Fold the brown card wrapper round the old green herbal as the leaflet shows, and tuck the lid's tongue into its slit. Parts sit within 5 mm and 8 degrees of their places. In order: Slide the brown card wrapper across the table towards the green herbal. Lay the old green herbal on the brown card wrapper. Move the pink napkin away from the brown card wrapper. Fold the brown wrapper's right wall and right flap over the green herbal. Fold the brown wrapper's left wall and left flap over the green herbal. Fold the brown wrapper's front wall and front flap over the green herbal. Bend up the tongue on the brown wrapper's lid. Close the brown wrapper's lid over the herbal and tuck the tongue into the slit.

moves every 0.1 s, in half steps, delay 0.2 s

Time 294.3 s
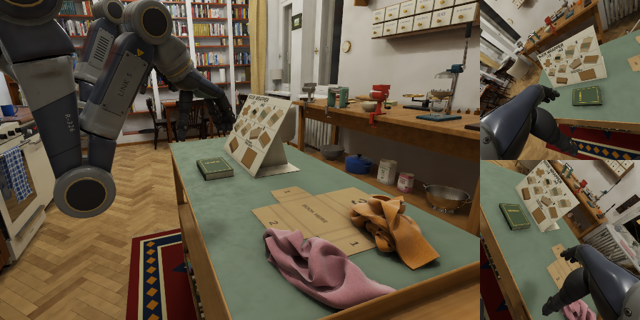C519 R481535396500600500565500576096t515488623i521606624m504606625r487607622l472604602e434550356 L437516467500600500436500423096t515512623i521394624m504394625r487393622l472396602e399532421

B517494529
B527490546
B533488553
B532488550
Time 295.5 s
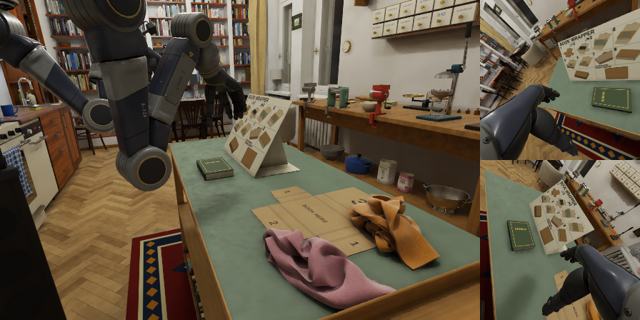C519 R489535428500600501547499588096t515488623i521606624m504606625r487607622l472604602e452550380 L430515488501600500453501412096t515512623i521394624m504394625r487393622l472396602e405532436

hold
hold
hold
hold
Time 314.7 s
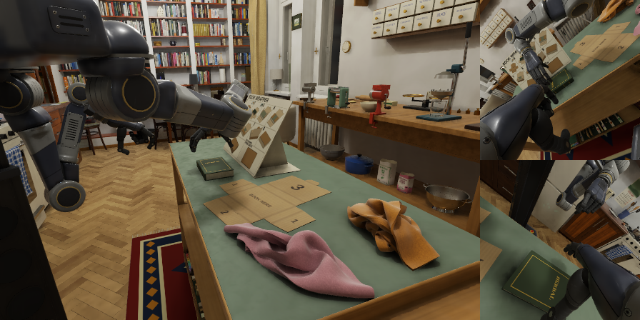C519 R473573491500600499406500467096t515474615i521619615m504621617r488621613l472616593e497535429 L414565461511599505408512464037t514489613i515417614m507456574r490460566l479461559e370587426

R503504503
hold
hold
R505536503
R508568503
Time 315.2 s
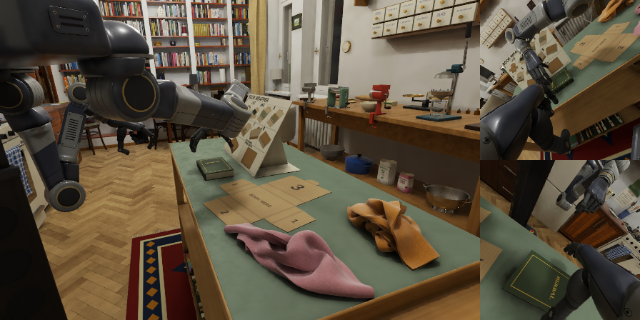C519 R474573491500600499406500467096t515474615i521619615m504621617r488621613l472616593e497535430 L414565460511599504408512464037t514489613i515417614m507456574r490460566l479461559e370587426

R505578503
R505572503
R504554502
R503532500
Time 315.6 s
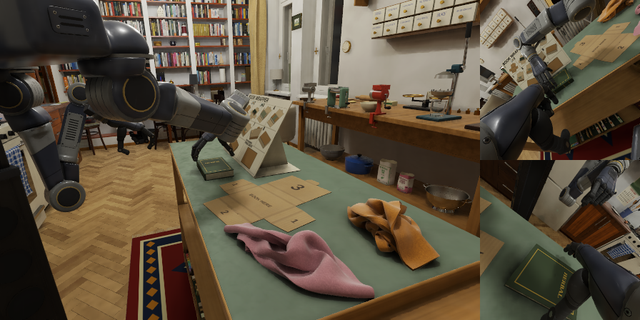C519 R474585491500600499406500467096t515474615i521619615m504621617r488621613l472616593e495539429 L414565461511599505408512464037t514489613i515417614m507456574r490460566l479461559e370587426

R503518500
R503510500
hold
hold
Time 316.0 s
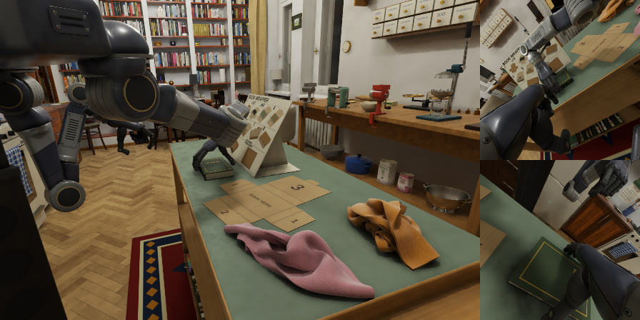C519 R474592491500600499406500467096t515474615i521619615m504621617r488621613l472616593e493542429 L414565460511599505408512464037t514489613i515417614m507456574r490460566l479461559e370587426

hold
Rt500504503i500497503m500494504r500493504l500495504
Rt500505503
Ri500497503m500494504r500494504l500495504
Ri500495503m500494503r500495503l499493505
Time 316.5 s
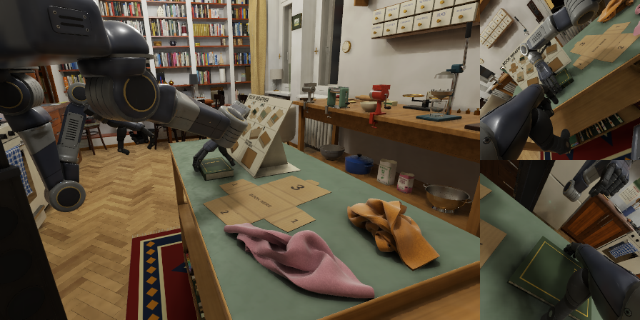C519 R474593491500600499406500467096t515475616i521618616m504618618r488618615l472613596e493542429 L414565460511599504408512464037t514489613i515417614m507456574r490460566l479461559e370587426

Ri500494504m500495503r500495503l499492505
Rt500502501i500494504m500495503r500495503
Rt500503502i501500500m500495503r500495503l500496502
Rt500504502m500495502r500495502l500499501
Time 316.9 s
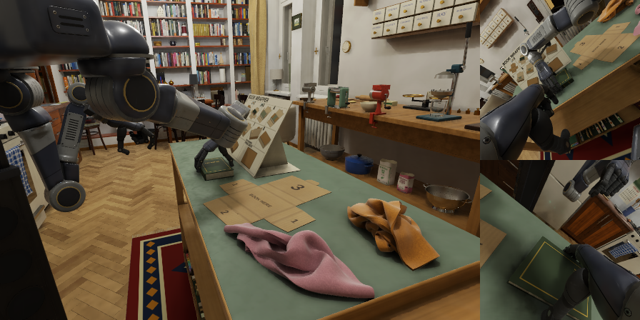C519 R474592491500600500406500467096t515479618i521614620m504611623r488611619l472604603e493542429 L414565460511599505408512464037t514489613i515417614m507456574r490460566l479461559e370587426

Rt500504502i500500499m500494501r500494501
Rt500504503m500499500r500499500l500504498
hold
Rt500503500i500498501m500499500r500498501l500502499
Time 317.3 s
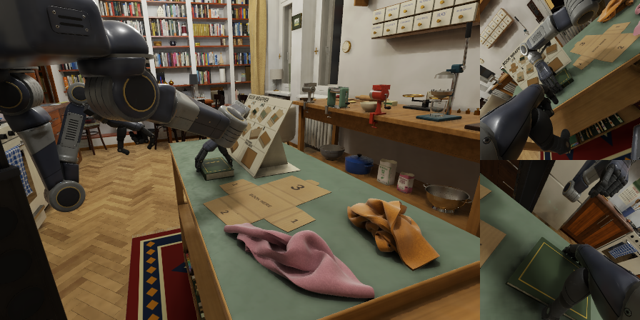C519 R474592491500600500406499467096t515483620i521614620m504608624r488607621l472602603e493542429 L414565460511599505408512464037t514489613i515417614m507456574r490460566l479461559e370587426

Rt501513503i500494503m500495501r500499500
Rt501520504i500489504m500492502r500497501l500498501
Rt500520504i500489504m500491502r500496501
Rt500519504m500490502
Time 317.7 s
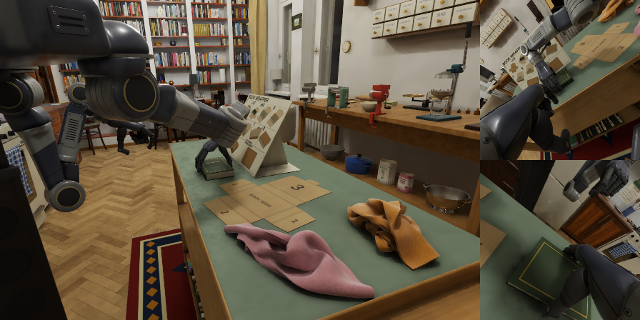C519 R474592491500600500406500467096t515486621i521612621m504608624r488609621l472605602e493542429 L414565460511599504408512464037t514489613i515417614m507456574r490460566l479461559e370587426

R503500503i500490503r500495501l500501499
R503492503l500502499e509492495
R501476502e512488492
R503458500
R503442500t498519503i500492502l500498501
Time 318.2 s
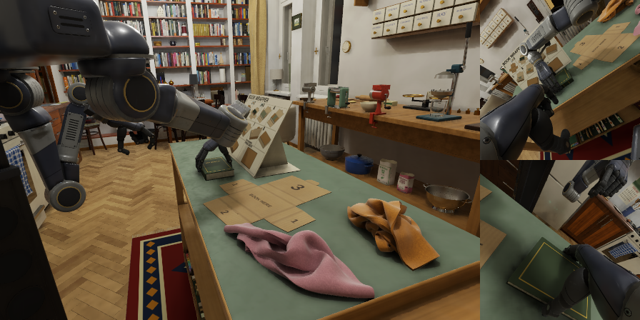C519 R474592491500600499406500467096t516487622i521609621m504608625r487608621l472605602e494541429 L414565461511599504408512464037t514489613i515417614m507456574r490460566l479461559e370587426

R504436502
R503450503
R503478503i500490503m501488501l500501499
Rt497516503r501494502l500502499
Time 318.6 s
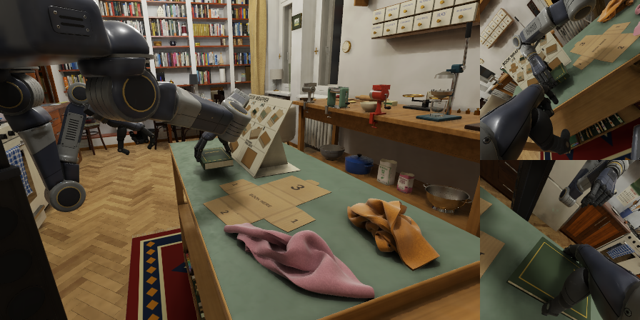C519 R474580491500600500406500467096t516488622i521610621m504609625r487609620l472604602e496537429 L414565460511599505408512464037t514489613i515417614m507456574r490460566l479461559e370587426

hold
Rt496516502
Rr501493502l500498501
R503500497500504500500
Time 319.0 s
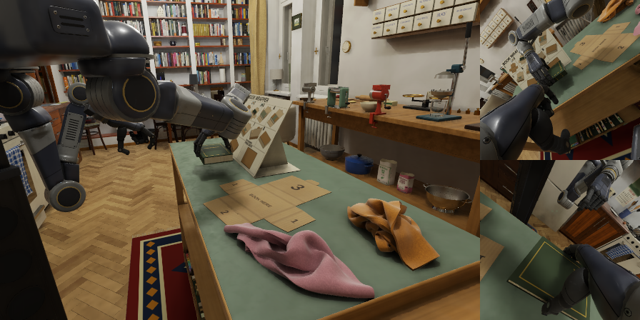C519 R475577491500600499406500467096t516488622i521610621m504609624r488609620l472606601e496536429 L414565461511599504408512464037t514489613i515417614m507456574r490460566l479461559e370587426

R505498485500518500500
R508498472501530502500t495515502r501492502l500501499
R512496465501536502500e537538439
R511496464500538500500e533534437
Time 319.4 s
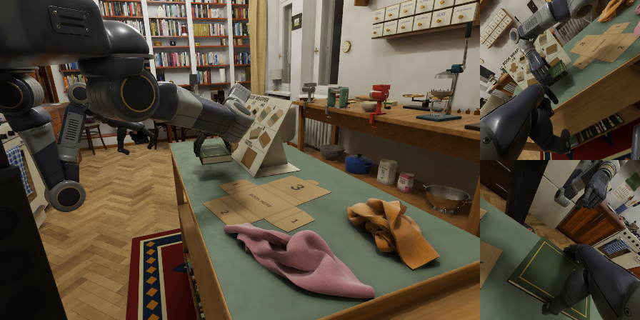C519 R475576488500600499403500476096t516489623i521611621m504609624r488609620l472604602e498538427 L414565461511599504408512464037t514489613i515417614m507456574r490460566l479461559e370587426

R510496465498538501500
R510496465498538501500
R510496465500538500500
R511496464501538502500
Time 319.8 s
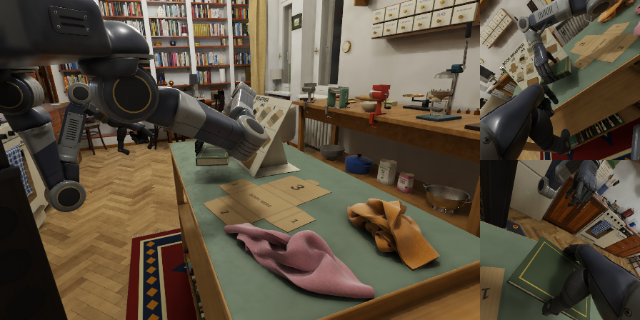C519 R477575480500600500400500505096t515488623i521610621m504609624r488609620l472605601e506546413 L414565460511599504408512464037t514489613i515417614m507456574r490460566l479461559e370587426

R512496465500536503500
R512496465498536501500
R514498467500538500500e501526446
R514500467500538500500e498524446
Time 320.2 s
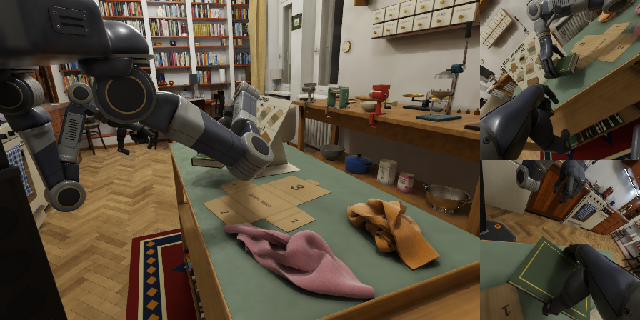C519 R479574472500600500406500533096t515488623i521610621m504609624r488609620l472605601e507555400 L414565460511599504408512464037t514489613i515417614m507456574r490460566l479461559e370587426

R515500466498536501500
R517500464498536501500t495514502m500487502r500491503l500501500
R520500465500538500500
R521502466500538500500
